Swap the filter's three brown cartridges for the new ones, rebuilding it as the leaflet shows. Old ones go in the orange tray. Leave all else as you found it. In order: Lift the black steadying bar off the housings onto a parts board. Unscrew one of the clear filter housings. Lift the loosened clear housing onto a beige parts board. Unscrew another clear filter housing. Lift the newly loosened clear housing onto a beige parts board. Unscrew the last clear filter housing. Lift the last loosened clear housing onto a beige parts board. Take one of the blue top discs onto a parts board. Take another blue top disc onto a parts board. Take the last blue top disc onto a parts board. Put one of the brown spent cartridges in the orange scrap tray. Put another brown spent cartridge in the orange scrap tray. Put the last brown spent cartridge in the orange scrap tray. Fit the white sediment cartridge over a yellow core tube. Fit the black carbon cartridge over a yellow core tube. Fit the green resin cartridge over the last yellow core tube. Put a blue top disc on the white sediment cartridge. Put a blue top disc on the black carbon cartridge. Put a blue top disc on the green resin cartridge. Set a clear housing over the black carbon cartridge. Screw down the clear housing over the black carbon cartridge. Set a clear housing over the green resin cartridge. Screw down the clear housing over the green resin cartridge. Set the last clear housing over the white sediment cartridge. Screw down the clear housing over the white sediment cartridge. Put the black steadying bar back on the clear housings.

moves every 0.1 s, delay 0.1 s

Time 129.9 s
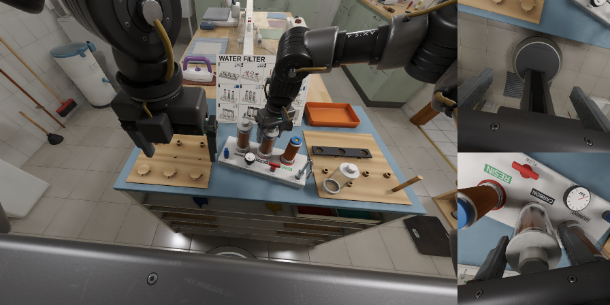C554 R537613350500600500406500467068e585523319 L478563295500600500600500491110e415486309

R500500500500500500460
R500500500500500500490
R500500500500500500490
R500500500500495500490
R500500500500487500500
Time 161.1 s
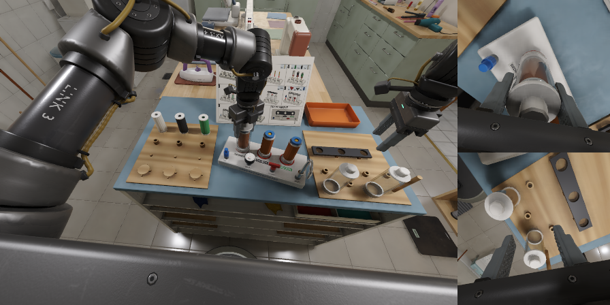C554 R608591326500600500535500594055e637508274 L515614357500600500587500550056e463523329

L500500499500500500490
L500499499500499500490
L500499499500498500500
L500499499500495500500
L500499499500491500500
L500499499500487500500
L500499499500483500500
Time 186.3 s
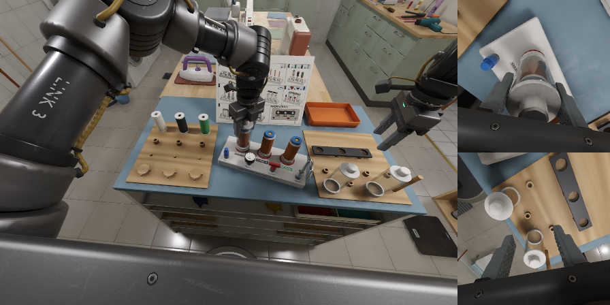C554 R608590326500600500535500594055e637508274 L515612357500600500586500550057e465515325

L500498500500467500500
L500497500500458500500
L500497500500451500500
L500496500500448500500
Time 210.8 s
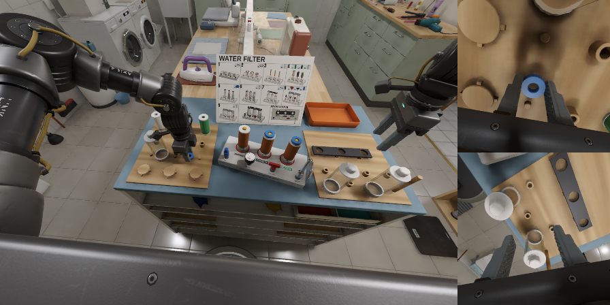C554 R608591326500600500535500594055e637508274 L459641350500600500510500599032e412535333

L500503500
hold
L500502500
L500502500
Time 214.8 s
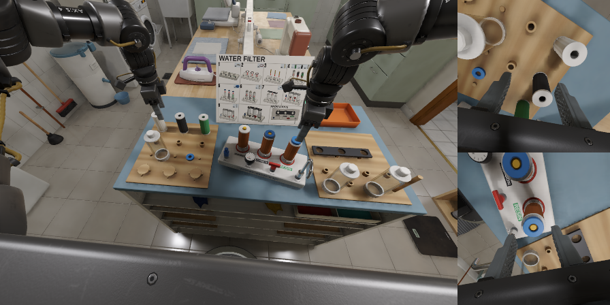C554 R558599342500600500535500594049e604508306 L432608380500600500481500598066e405520327

R500500500 L473505522501496501500
L481503516501497501500
L487502510
L494501505500499500500
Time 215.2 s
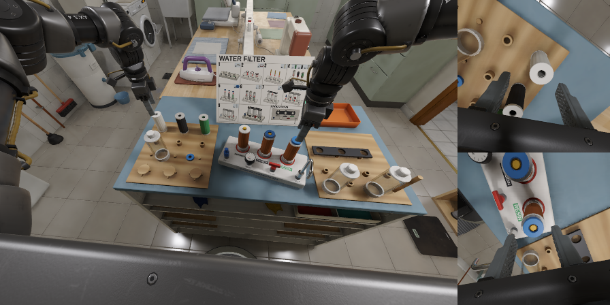C554 R558599342500600500535500594049e604508305 L421610389500600500475500597066e408524329

hold
hold
hold
R500502500500500500503
R500505499500500500496
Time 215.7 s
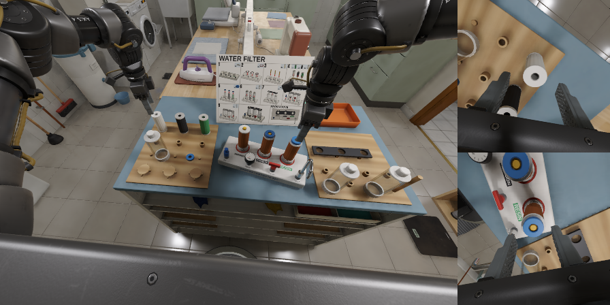C554 R558599342500600500535500594049e604508306 L420610391500600500474500597066e409525330

R500509499
R500513499
R500515499500499500500e499506504
R500515499
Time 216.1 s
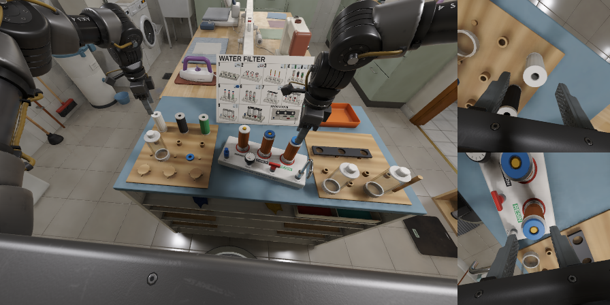C554 R558602342500600500535500594045e604510307 L420610391500600500474500597066e409525330

R500511499
R500508500
hold
hold
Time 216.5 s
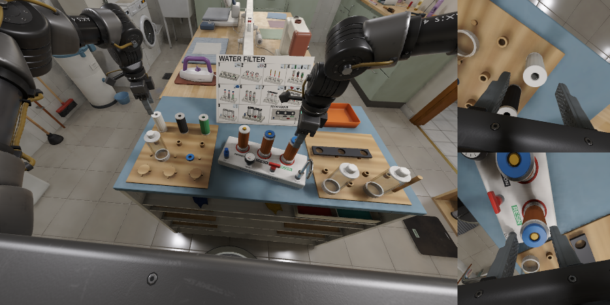C554 R558607341500600500534500594045e604513308 L420611391500600500474500597066e409525330

hold
R500500499500500500460
R500500499500500500460
R500500500500500500460
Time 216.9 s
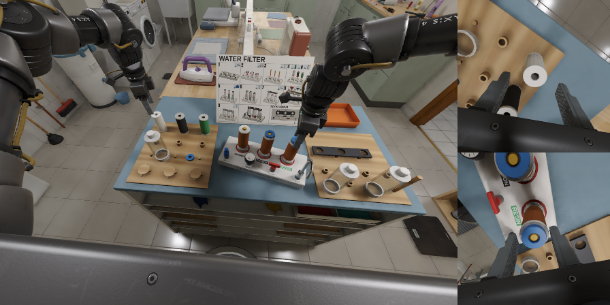C554 R558608341500600500534500594037e604513308 L420611391500600500474500597066e409525330

R500500500500500500468
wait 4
R500499500
R501497500
R501495500
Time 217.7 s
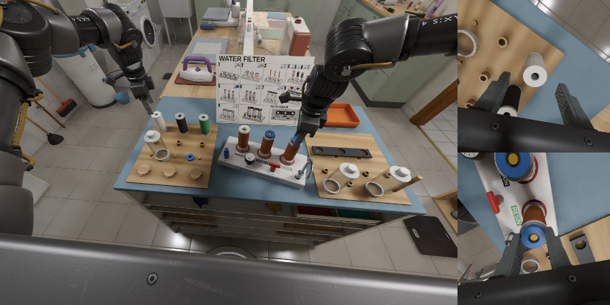C554 R558608341500600500534500594031e604513308 L420611391500600500474500597066e409525330

R500492500
R500488500
R502484501
R507484505500501500500
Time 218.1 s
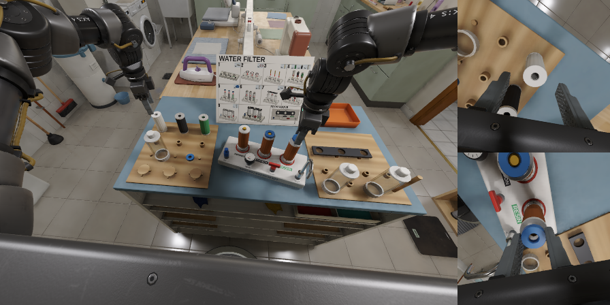C554 R559604341500600500534500594031e604511307 L420611391500600500474500597066e409525330

R512487510
R521493518500502500500
R528500525500503500500
R534506530500504500500
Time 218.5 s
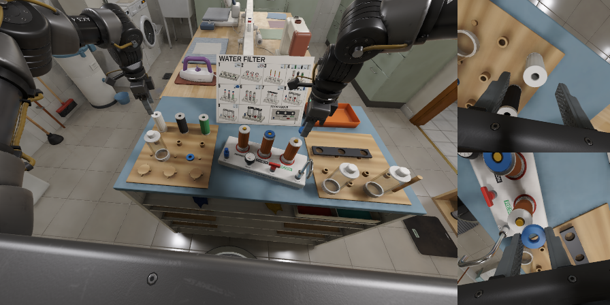C554 R565600347500600500536500593031e606509305 L420610391500600500474500597066e409525330

R537510533501503500500
R539512534501503499500
R538514533501504499500
R535518530501505499500
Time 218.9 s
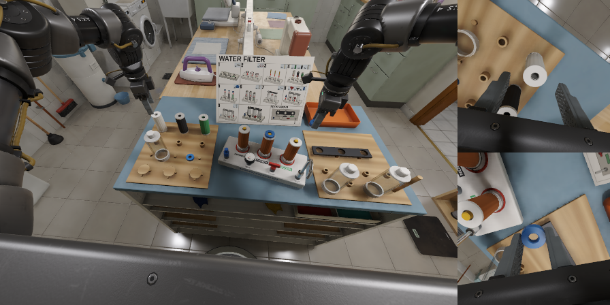C554 R579604359500600500540500592031e607513307 L420610391500600500474500597066e408525330

R533525526501505500500e499527511
R530532522500504500500e500532512
R528538519500504500500e501538512
R523540516501504499500e499537511 L500499500
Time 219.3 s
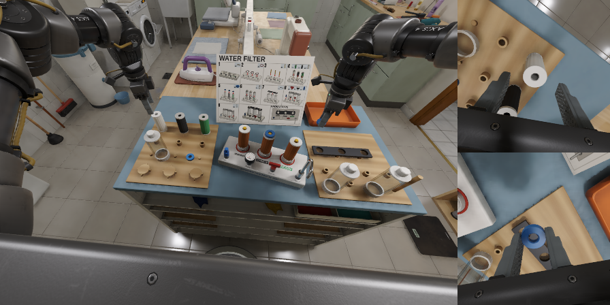C554 R592614369500600499546501589031e606523311 L420611391500600500474500597066e409526330

R518541512501504499500
R511539508e497534507
R506536505501502500500e498532505
R503532502
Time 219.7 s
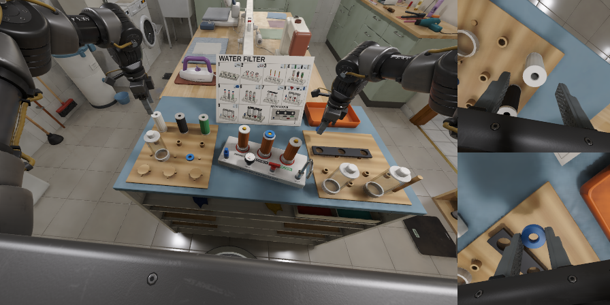C554 R599629374500600500550500587031e605537315 L420610391500600500474500597066e408525330

R501526501
R500519500
R499512499
R499506499
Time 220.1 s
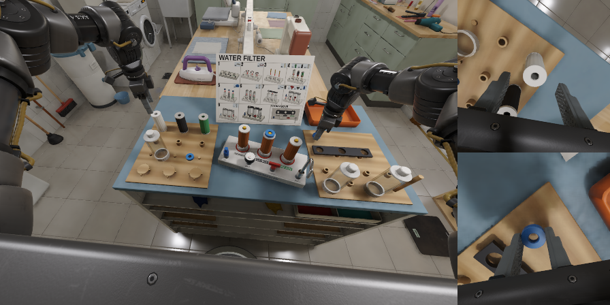C554 R599639374500600500551500586031e604545316 L419609391500600500474500597066e408525330

hold
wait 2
R500500500
R500501500
R500502500
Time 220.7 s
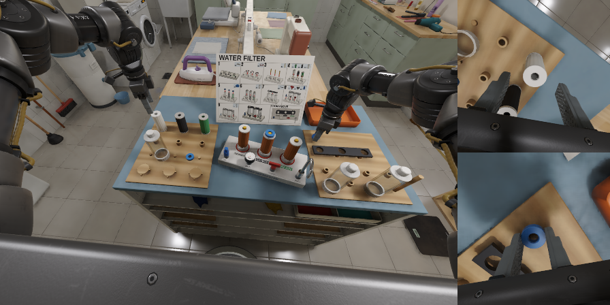C554 R599640374500600501551499586031e605546316 L420609391500600500474500597066e409525330

R500503499
R500503499
hold
R500502500
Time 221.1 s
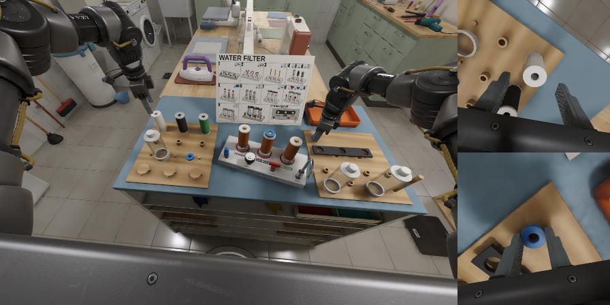C554 R599641374500600501551499586031e605546316 L420610391500600500474500597066e409525330

R500503500
R500503500
R500502500
R500502500
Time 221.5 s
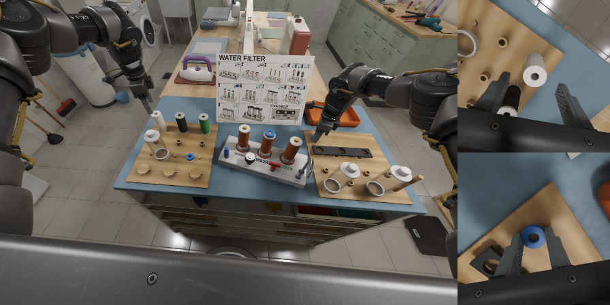C554 R599642374500600501551500586031e604547316 L420609391500600500474500597066e409525330

R500503500
R500503500
R500500500
hold
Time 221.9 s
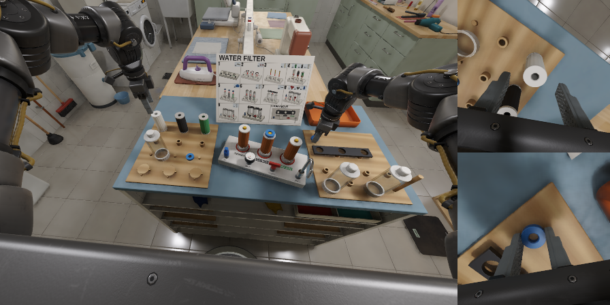C554 R599642374500600501551499586031e604548317 L420609391500600500474500597066e409525330

hold
hold
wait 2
R500500500500500500515
hold
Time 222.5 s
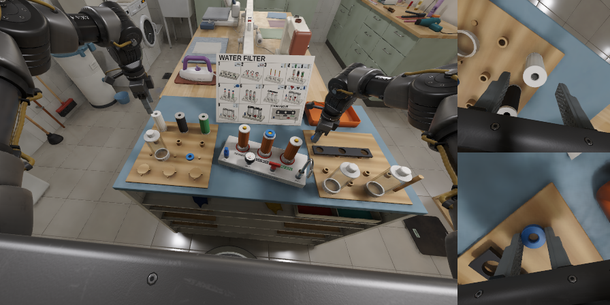C554 R599642374500600501551499586031e604548316 L420609391500600500474500597066e409525330

hold
hold
hold
hold
R500496499
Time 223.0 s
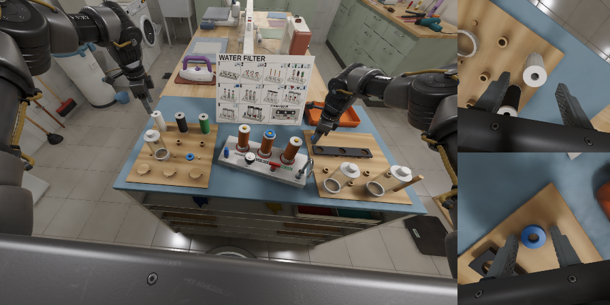C554 R599642374500600501551499586046e604548316 L420609391500600500474500597066e409525330

R500491499
R500484500
R499477500
R496470498499499500500
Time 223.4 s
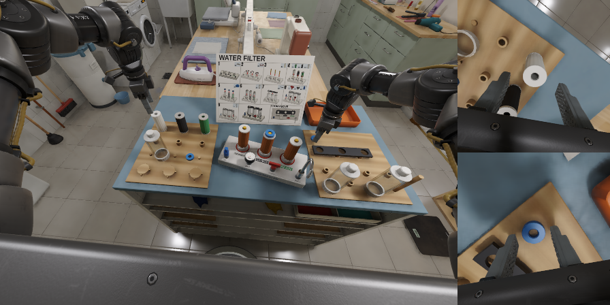C554 R599638374500600501551499586046e605545316 L420609391500600500474500597066e409525330

R492464497499499500505
R486461494499498500500
R480459492500497500500
R476458490500497500500
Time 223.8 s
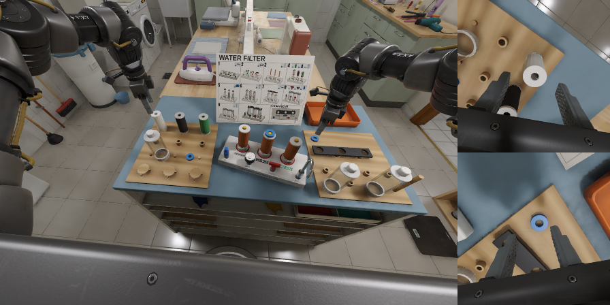C554 R595624372500600500549500587051e605536315 L420610391500600500474500597066e409525330

R474458490499497500500
R472460490499497500500
R469462489499496500500e488468495
R467469487499496500500e488470495
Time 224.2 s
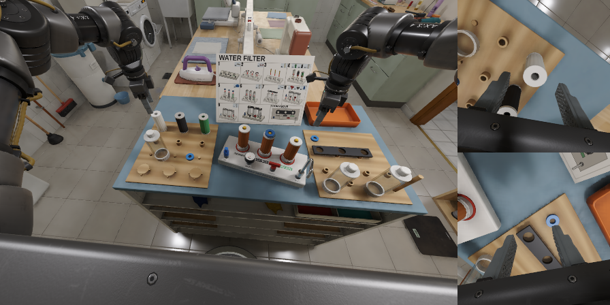C554 R585608369500600500545500589051e605525312 L420609391500600500474500597066e409525330

R463475485499496500503e487475496
R459484483500497500500e487479497
R456490481500497501500e485483499
R454493480499497501494
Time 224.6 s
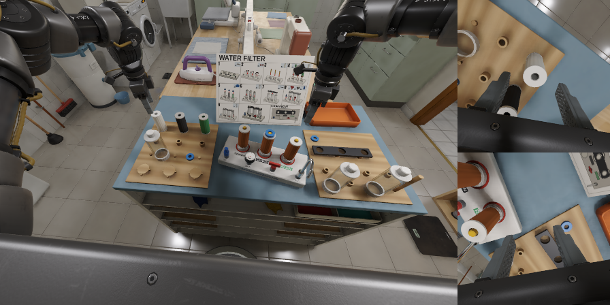C554 R569599363501600500540500591054e600514311 L420610391500600500474500597066e409525330

R453494480499497500500
R452496480500497500500
R454498481500497500500
R459501483500497501500
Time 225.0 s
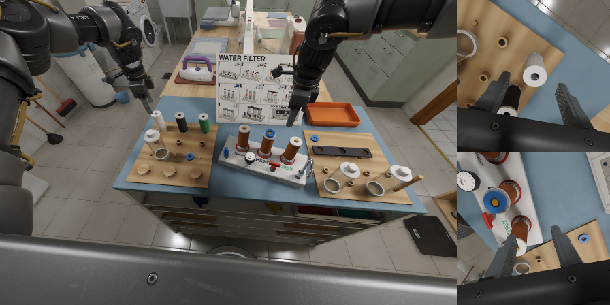C554 R551597355501600500537500593048e593511312 L420610391500600500474500597066e409525330

R465503486
R475505489
R484505493
hold
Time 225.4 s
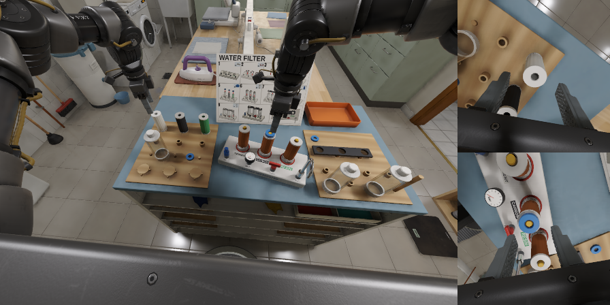C554 R538598350500600500535500594048e586511314 L420609391500600500474500597066e409525330

R498501499
hold
hold
R500502500500500500503
R500504500500499500496
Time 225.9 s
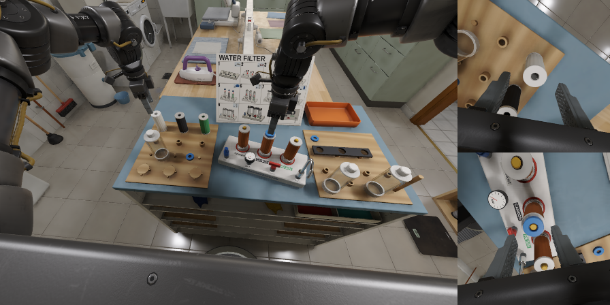C554 R537599349500600500535500594048e585512314 L420609391500600500474500597066e409525330

R500509500
R500512499
R500515499
R500514499
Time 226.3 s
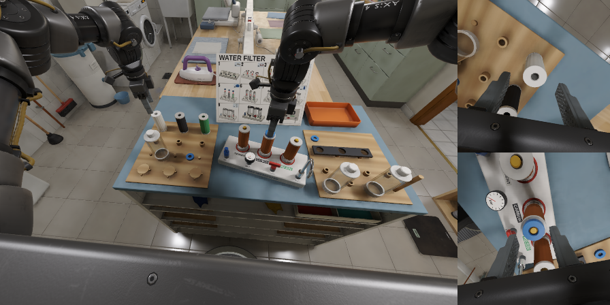C554 R537602349500600499534500594044e585514315 L420609391500600500474500597066e409525330

R500512500
R500508499
hold
hold
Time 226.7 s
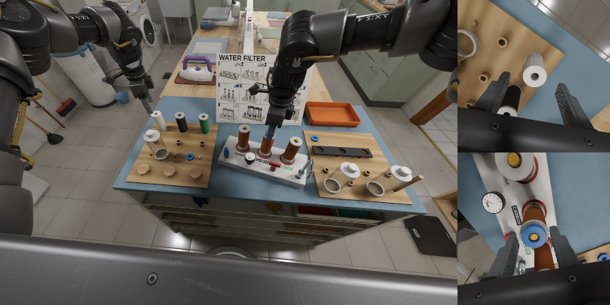C554 R537607349500600499534501594044e585517317 L420610391500600500474500597066e409525330

R500500500
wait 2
R500500500500500500460
R500499500500500500460
R500499500500500500460
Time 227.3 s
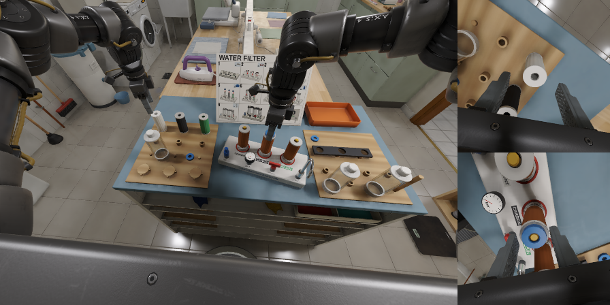C554 R537607349500600500534500594041e585517317 L420609391500600500474500597066e409525330

R500500500500500500466
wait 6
R501499500
R501497500
R500495499
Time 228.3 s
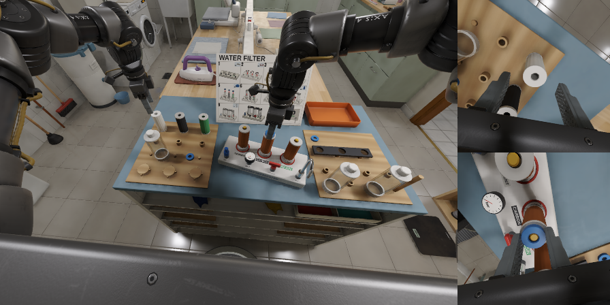C554 R537607349500600499534501594031e585517317 L420609391500600500474500597066e409525330

R500492499
R500488499
R501485500
R506484503
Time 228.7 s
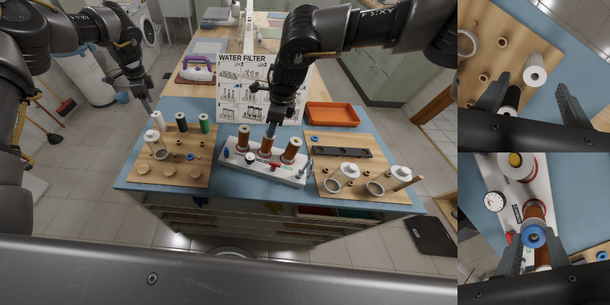C554 R537604349500600500534500594031e585515316 L420609391500600500474500597066e409525330

R514485506500501500500
R525490511500502500500
R535496515500502500500
R543501518500502500500
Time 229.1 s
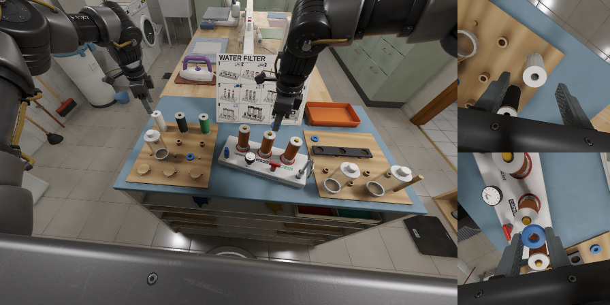C554 R542598351500600500535500594031e588512314 L420609391500600500474500597066e409525330

R546504520500503500500
R548505520501503499500
R548505520501503499500e516503495
R549505520501503499500e514503496
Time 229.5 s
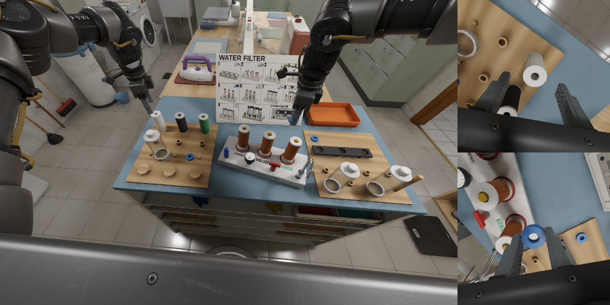C554 R559599359500600499538501592031e596513312 L420609391500600500474500597066e408525330

R549506520500503500500
R547510518500503500500
R546515515500503500500
R544519511501503499500
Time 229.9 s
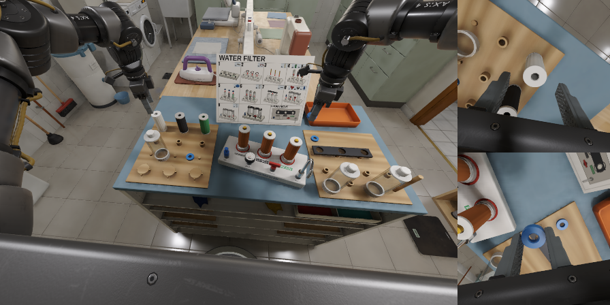C554 R579602366500600499542501591031e601516311 L420610391500600500474500597066e409525330

R544522508501503499500
R544525506501503500500
R544526506500503500500e514526501
R543528505500503500500
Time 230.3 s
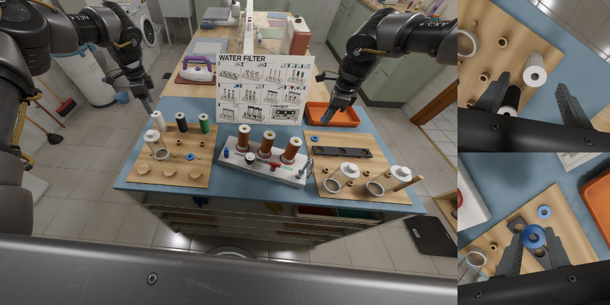C554 R597611370500600500546500589031e607523311 L420610391500600500474500597066e409525330

R541529505500503499500
R536529505e505529503
R528529504501502500500e502530504
R518530502e501530503
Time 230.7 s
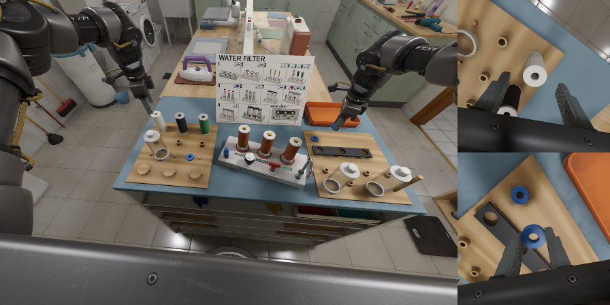C554 R613622372500600500549500587031e610534312 L420610391500600500474500597066e408525330

R510530501500501500500e499527504
R504529500e497524504
R501525501
R499518500
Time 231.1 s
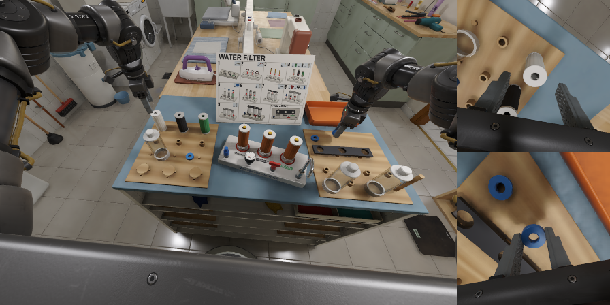C554 R618633372500600500550500586031e609545314 L419609391500600500474500597066e408524330

R499512500
R500505500
hold
hold
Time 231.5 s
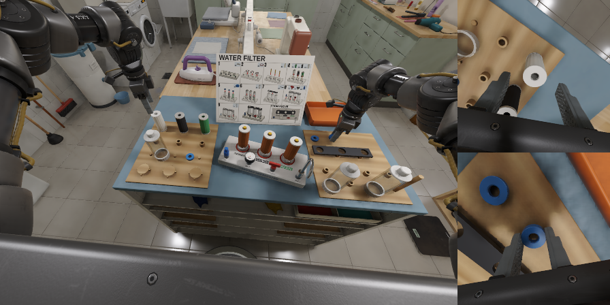C554 R618639373500600500550500586031e608549314 L420609391500600500474500597066e409525330

hold
R500500500
R500501499
R500502499
R500503499
R500503500
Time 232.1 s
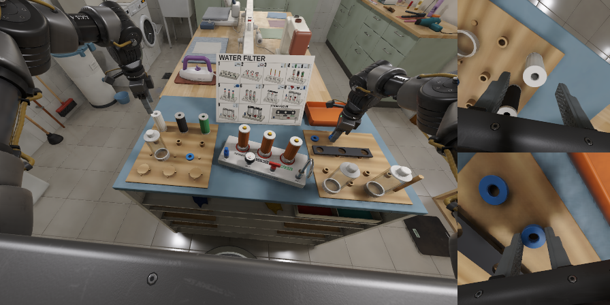C554 R618640372500600500550500586031e609549314 L420609391500600500474500597066e409525330

R500503500
R500502500
R500502500
R500502499
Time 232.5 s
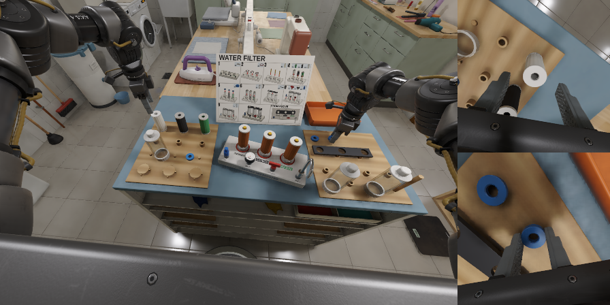C554 R618641372500600500550500586031e608550314 L420609391500600500474500597066e409525330

R500502499
R500502499
R500503500
R500503500
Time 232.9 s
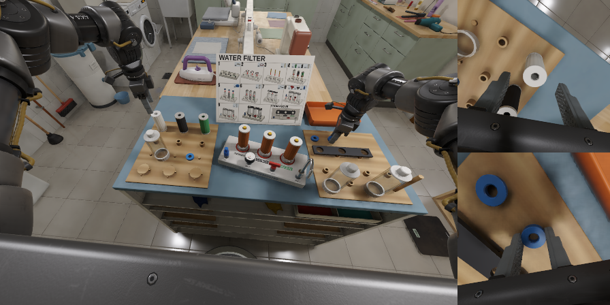C554 R618642372500600500550500586031e609551314 L420609391500600500474500597066e409525330

R500500500
hold
hold
hold
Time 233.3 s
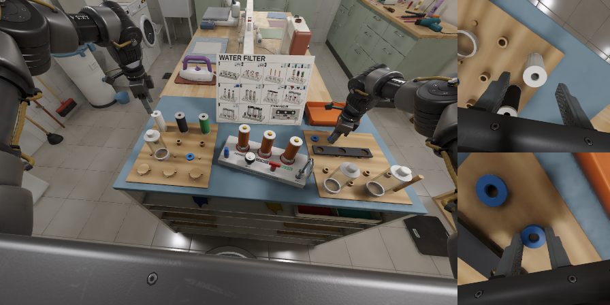C554 R618642372500600500550500586031e609551314 L420609391500600500474500597066e409525330

hold
hold
R500500500500500500515
hold
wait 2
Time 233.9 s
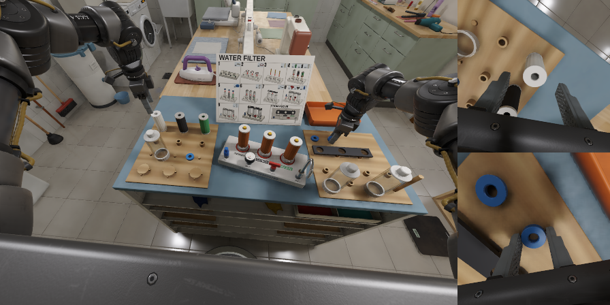C554 R618642372500600500550500586042e608551314 L420609391500600500474500597066e409525330

hold
hold
R500496500
R500491500
R500483500
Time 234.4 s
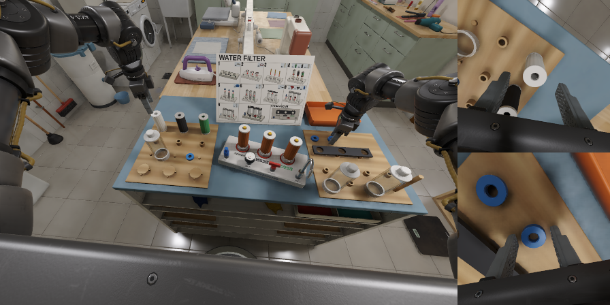C554 R618641372500600500550500586046e608550314 L420609391500600500474500597066e409525330

R498476499501500500505
R494469497501498502500
R489464495501497504500
R481462493502495506500
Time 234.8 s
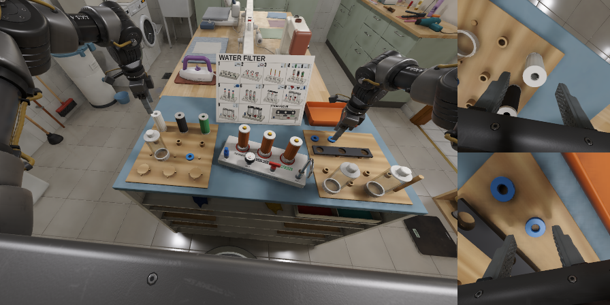C554 R617631372499600501549500587051e611544312 L420609391500600500474500597066e409525330

R475463491503493508500
R471463489504491510500
R468463488504491511504
R467463488504491511500
